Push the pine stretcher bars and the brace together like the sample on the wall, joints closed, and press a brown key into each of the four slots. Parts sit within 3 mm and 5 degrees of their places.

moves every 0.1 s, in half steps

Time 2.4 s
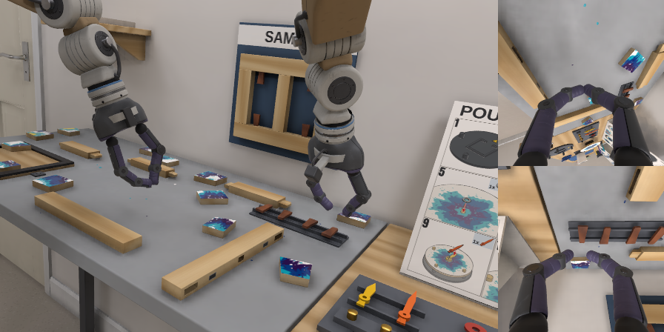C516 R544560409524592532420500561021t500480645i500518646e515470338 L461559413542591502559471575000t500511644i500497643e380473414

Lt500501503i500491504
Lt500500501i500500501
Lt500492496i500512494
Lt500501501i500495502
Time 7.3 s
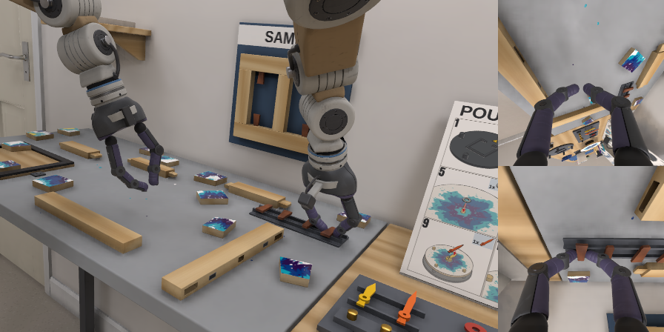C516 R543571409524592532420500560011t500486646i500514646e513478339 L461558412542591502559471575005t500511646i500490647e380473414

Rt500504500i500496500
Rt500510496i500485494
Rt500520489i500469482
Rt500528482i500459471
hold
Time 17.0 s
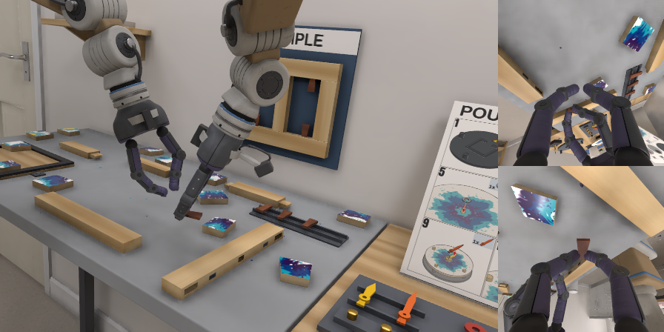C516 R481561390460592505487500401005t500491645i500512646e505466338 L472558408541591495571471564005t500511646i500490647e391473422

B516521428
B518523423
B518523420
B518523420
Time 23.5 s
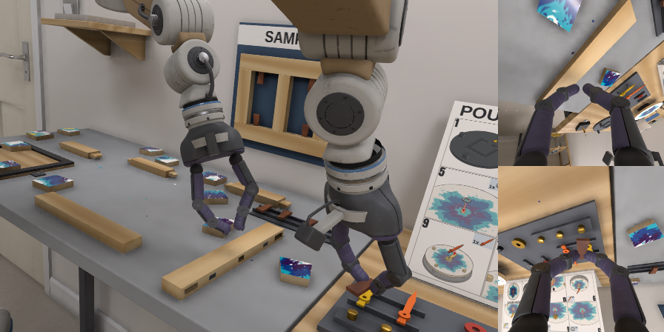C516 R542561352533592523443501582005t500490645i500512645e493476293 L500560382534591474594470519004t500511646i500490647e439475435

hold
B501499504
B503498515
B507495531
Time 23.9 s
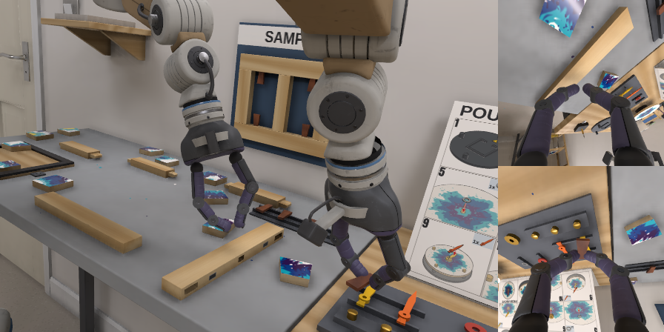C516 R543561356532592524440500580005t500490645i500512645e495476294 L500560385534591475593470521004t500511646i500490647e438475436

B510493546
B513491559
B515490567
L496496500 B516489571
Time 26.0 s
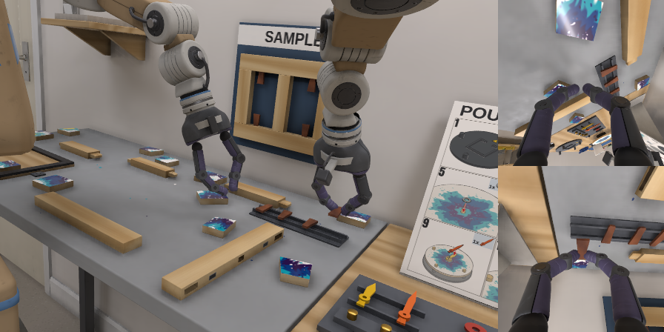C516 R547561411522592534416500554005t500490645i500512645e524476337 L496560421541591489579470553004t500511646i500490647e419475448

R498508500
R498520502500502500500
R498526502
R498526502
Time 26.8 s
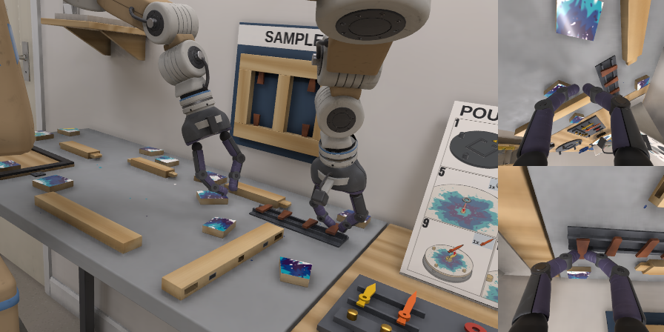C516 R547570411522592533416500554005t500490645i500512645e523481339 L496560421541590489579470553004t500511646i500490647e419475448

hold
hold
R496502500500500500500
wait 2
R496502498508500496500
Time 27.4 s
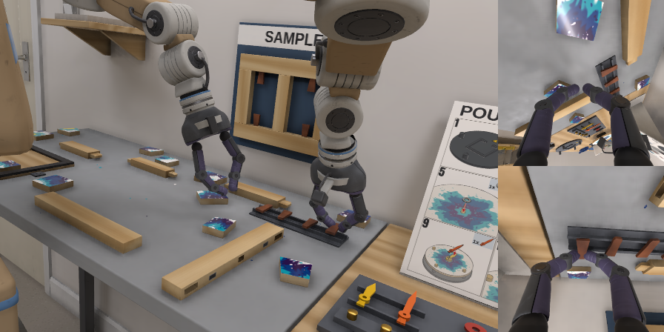C516 R547570411523591534416501555005t500490645i500512645e523481339 L496560421541591489579470553004t500511646i500490647e419475448

R496502498513500491500
R496500496517500489500
R496496496517500489500
R496494496511500491500
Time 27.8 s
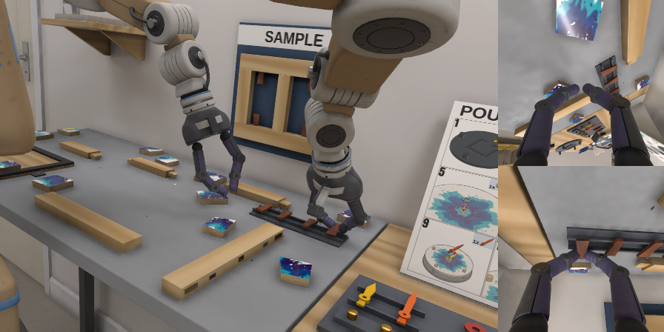C516 R547570411530585544416501555005t500490645i500511645e525484331 L496560421541591489579470553004t500511646i500490647e419475448

hold
hold
hold
R496496498t500520489i500467479
Rt500507497i500487495
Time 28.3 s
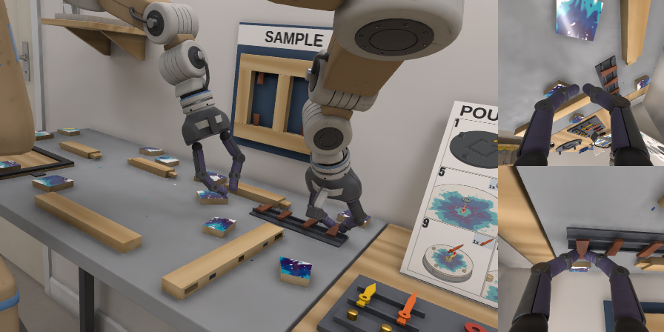C516 R547570411530584545416501555005t500490645i500512645e526484330 L496560421541590489579470553004t500511646i500490647e419475448

R496494498t500499500i500501500
R496492500t500497500i500503500
R498482500t500496500i500505500
R498470500t500492500i500507500
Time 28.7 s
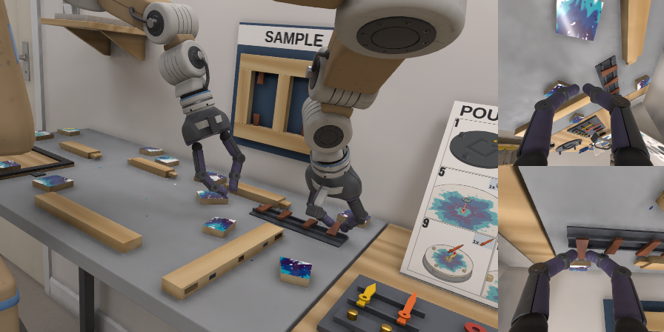C516 R547569411530584545416501555012t500486645i500515646e526483330 L496560421541591489579470553004t500511646i500490647e419475448

R496456498496500502500i500506501
R496446498492500504500
R496460498485500511500
R494478496475502518500
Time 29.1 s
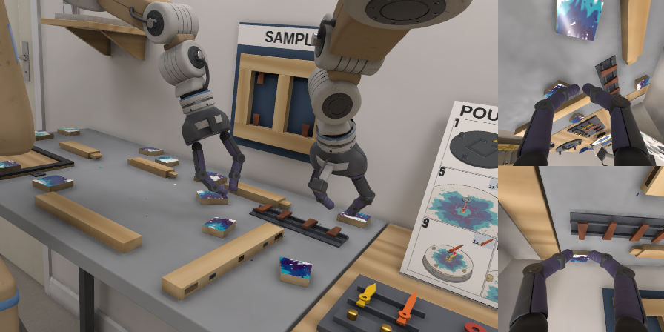C516 R547560410527588540416501555024t500479646i500520646e526477331 L496560421541590489579470553004t500511646i500490647e419475448

R494490494467502522500
R494494494467502522500
R494496494473502518500
R492496495483502511500
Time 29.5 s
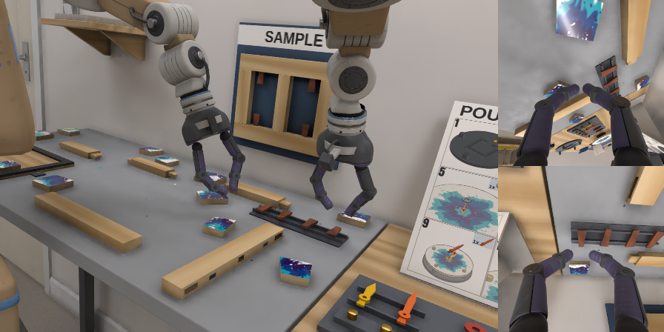C516 R546560409513597520417500556024t500479646i500520646e520474346 L496560421541591489579471553004t500511646i500490647e419475448

R494496496492500504500
hold
hold
hold
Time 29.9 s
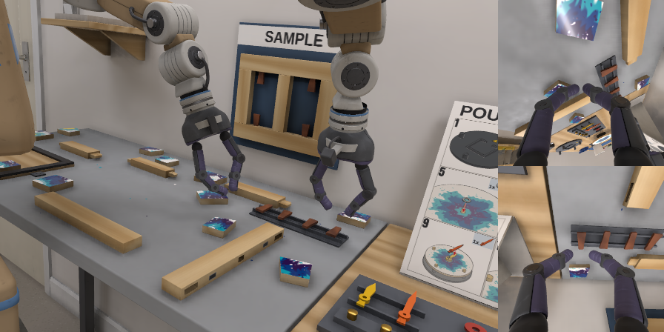C516 R545560409511598517417500556024t500479646i500520646e518474349 L496560421541591489579470553004t500511646i500490647e419475448

hold
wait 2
R496512496
R496526496
R496536496
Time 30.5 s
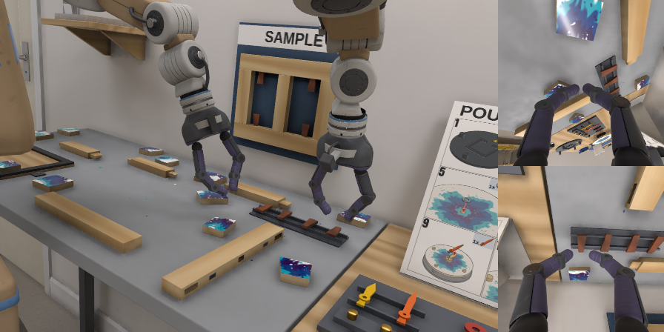C516 R545563409511598517417500556024t500479646i500520646e517476349 L496560421541591489579470553004t500511646i500490647e419475448

R494536496
R496530498
R496522498
R496514498
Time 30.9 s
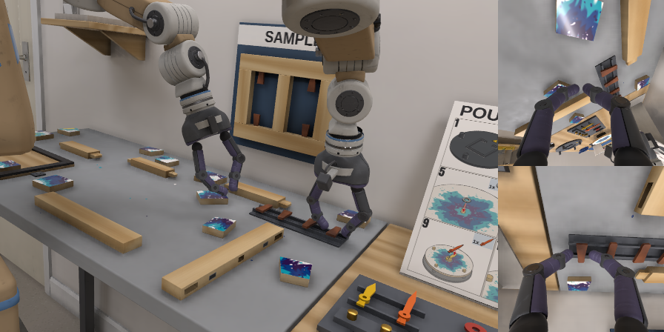C516 R545570409511598517417500556024t500479646i500520646e516480351 L496560421541591489579470553004t500511646i500490647e419475448

R496508498
R496502498
hold
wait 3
R496496496
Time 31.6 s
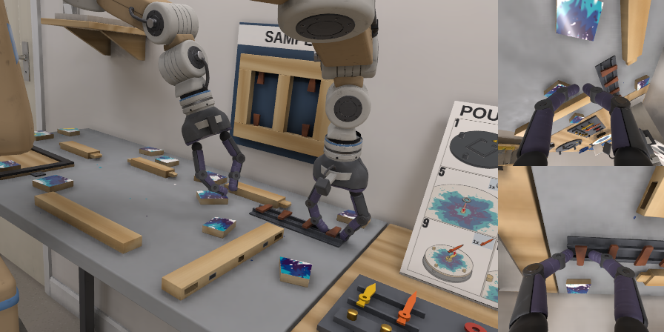C516 R545572409511598517417500555024t500479646i500520646e515481351 L496560421541590489579470553004t500511646i500490647e419475448

R496492496i500502501
hold
Ri500501501
hold
Ri500499500
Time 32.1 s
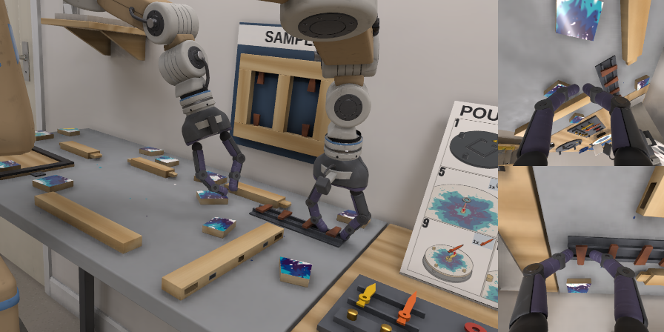C516 R545571409511598517417500556025t500479646i500521647e516481351 L496560421541590489579470553004t500511646i500490647e419475448

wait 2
Rt500504500i500494499
hold
Rt500504501i500494500
Rt500504500i500495500
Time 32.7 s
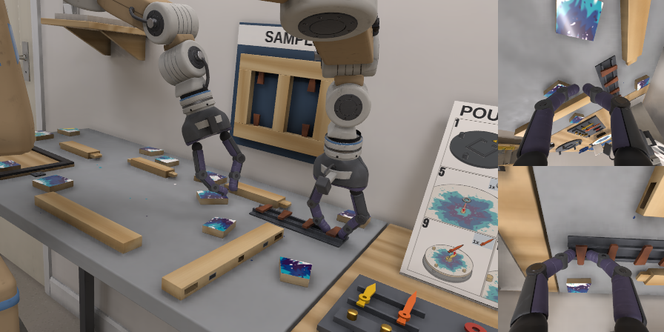C516 R545571409511598517417500556015t500484646i500515647e516481351 L496560421541591489579470553004t500511646i500490647e419475448

Rt500505500i500495500
Rt500505500i500495500
Rt500506498i500490496
Rt500517491i500474486
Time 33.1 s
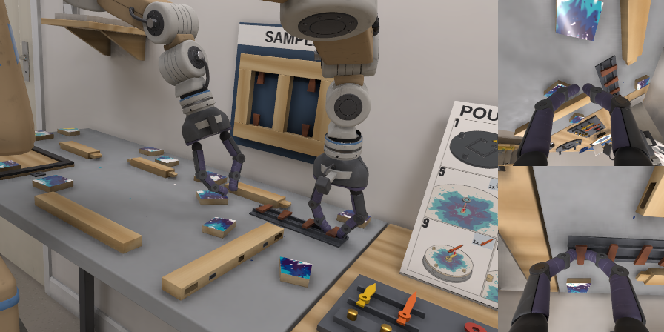C516 R545571409511598517417500556010t500486646i500513647e516481351 L496560421541591489579470553004t500511646i500490647e419475448

Rt500527484i500461473
Rt500529482i500459470
Rt500529483i500458471
R496486498 L496496500
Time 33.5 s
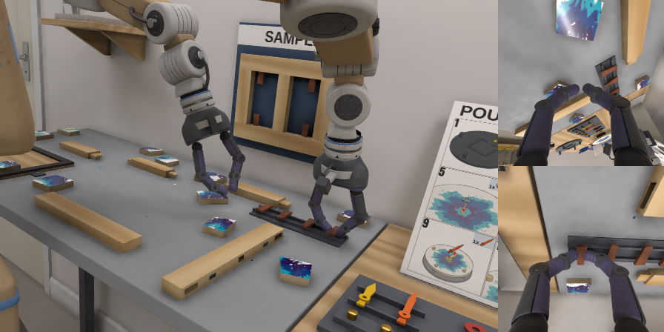C516 R545571409511598517417500556007t500488645i500512646e516481351 L496560421541591489579470553004t500511646i500490647e419475448

R496472498 L496494502
R494452496500496500500 L496490504
R490434497498492500500 L496488504500502500500
R480436495496478500500e504452498 L494488504
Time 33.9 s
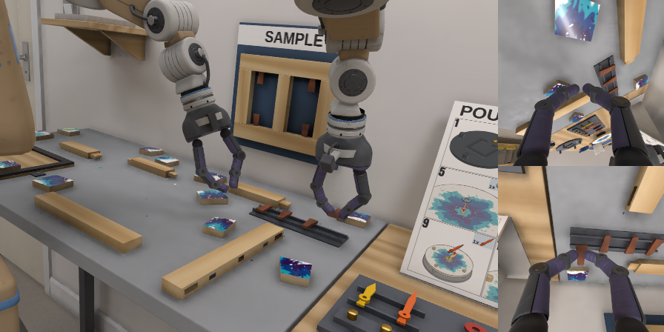C516 R544560409511598517414500552007t500488645i500512646e518475349 L496559422541591489580471553004t500511646i500490647e419474448

R464460494492458501500
R451482491490438501500 L496496502
R439492492490424501500
R435496490492416503500
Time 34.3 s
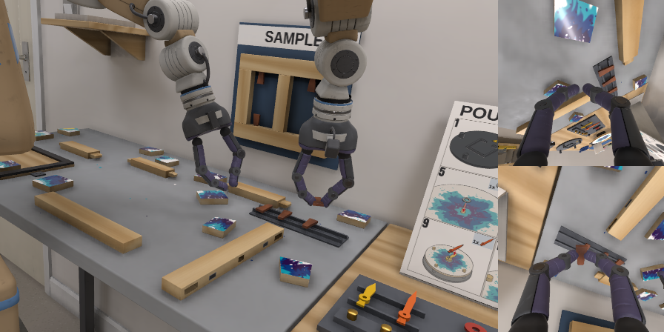C516 R534557407503599514400502506007t500488645i500512646e519469348 L496558423541591489580471553004t500511646i500490647e419473449

R433498490492412503500
R435498490496414504500
R433500492498414506500
R435502492500414506500
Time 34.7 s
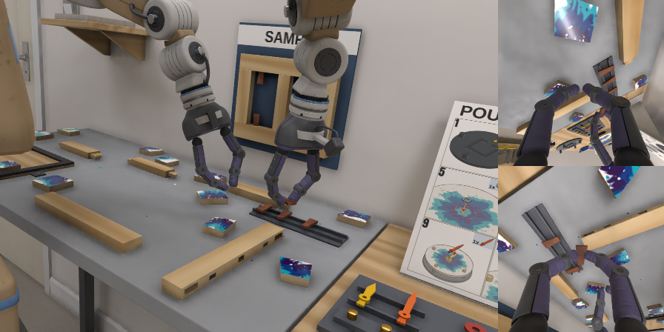C516 R521558405492599510416499445007t500488645i500512646e518466348 L496558423541591489580471553004t500511646i500490647e419473449

R435508492502414506500
R437510492504416508500
R441510492506424508500
R451508491506438506500
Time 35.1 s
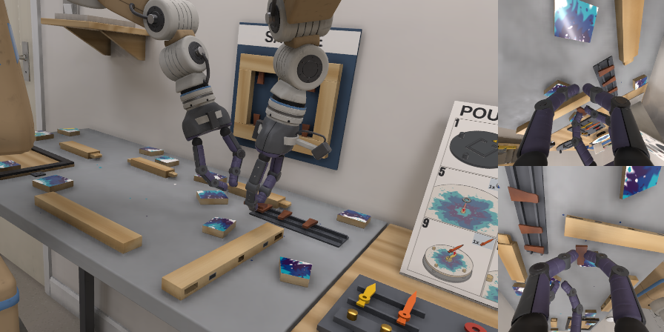C516 R508560404483598506461499408007t500488645i500512646e517465350 L496558423541591489580471553004t500511646i500490647e419473449

R464504494504456504500
R480500497502476504500
R492498499
hold
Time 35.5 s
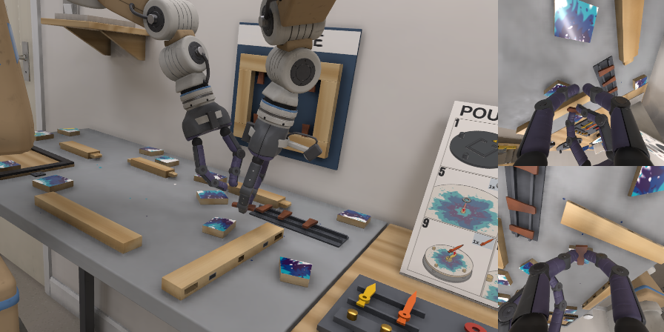C516 R505561403480598505475500403007t500488645i500512646e516465351 L496558423541591489580471553004t500511646i500490647e419473449

R498498498500500500500
hold
hold
B499501496
B497502485
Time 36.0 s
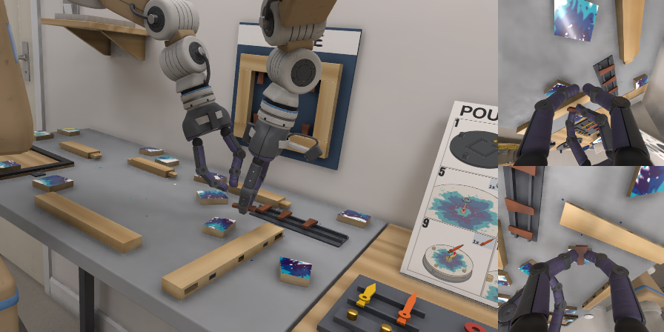C516 R505561403480598505475500403007t500488645i500512646e516465350 L496558422541591488580471552004t500511646i500490647e419473448

R496496498 B493505469
B489507452
B487509441
B485510433
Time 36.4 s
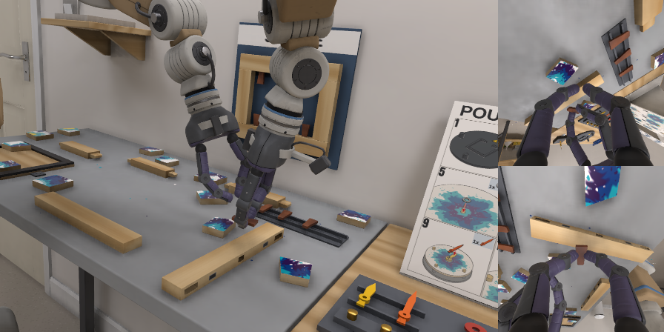C516 R505561386481598508461500408007t500488645i500512646e510465335 L499558406539591482587471539004t500511646i500490647e426473445

B484511431
B485511433
B487509439
B489507450
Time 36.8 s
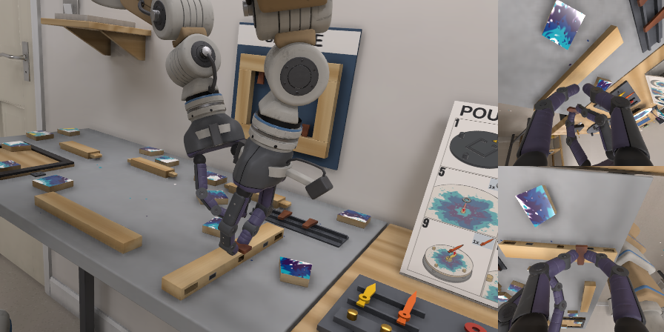C516 R502561365483598511444500417007t500488645i500512646e497465314 L500558387535591475593471522004t500511646i500490647e436473438

B492505467
B496503484
L496498502500502500500
hold
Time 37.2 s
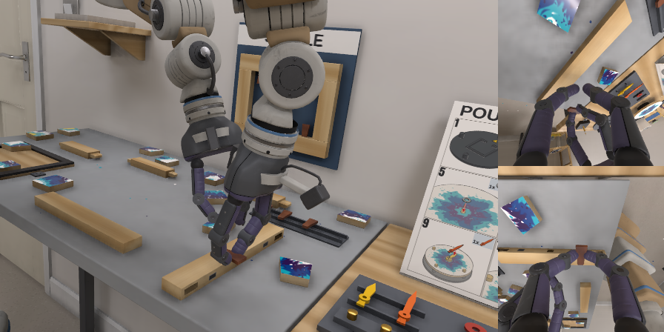C516 R501561361483598512441500420007t500488645i500512646e492465308 L500559382533591474594471518004t500511646i500490647e439473435

L498496500500500500500
hold
hold
hold
hold
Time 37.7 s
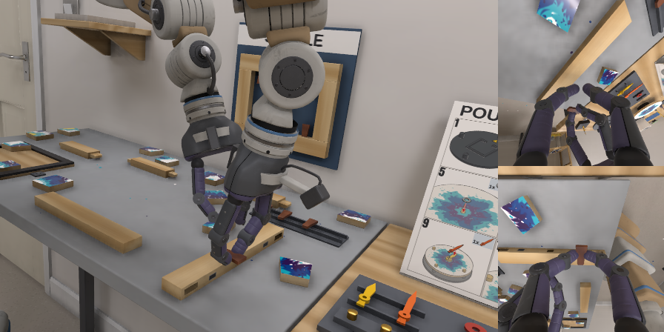C516 R501561361483598512441500420007t500488645i500512646e492465308 L500558382533591474594471518004t500511646i500490647e439473435

R496512502500498500500 L496510504500498500500t500494500i500505500
R496526504 L494524506
R496534506500498500500 L494534506500498500500i500505500
R496536506500496498500 L496534506500496498500t500492496i500512495
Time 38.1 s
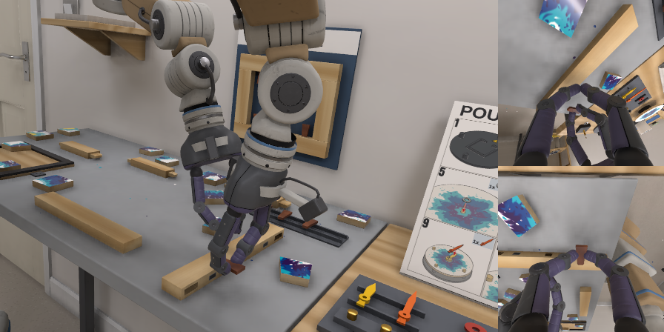C516 R501566362483598512442500419007t500488645i500512646e491468310 L500563383533591474594471519000t500507647i500493647e438476435

R496532502 L496530504t500482490i500527485
R496524500 L496524502t500474483i500537474
R496516500 L496518500500500500500t500470480i500542467
R498508500 L496514500t500470480
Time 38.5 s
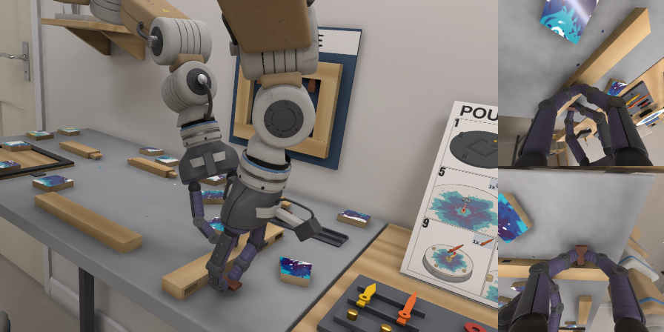C516 R501572362483598511443500418007t500488645i500512646e491472312 L499568383534590475593470520000t500505646i500496645e438480435

L498516502i500540469
L498518502
L498518502
Li500539471
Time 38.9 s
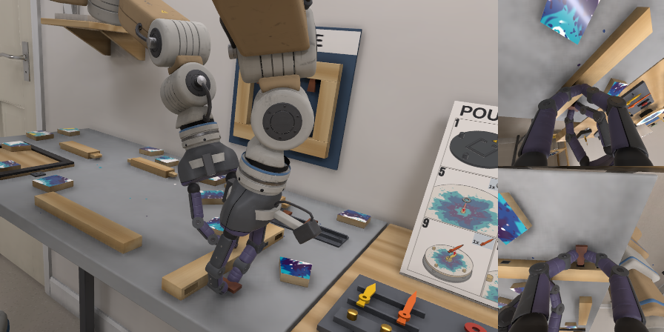C516 R501573362484598511443500418007t500488645i500512646e491473313 L499568383535590474593470520000t500505646i500496644e438480434

hold
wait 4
R502500498
hold
hold
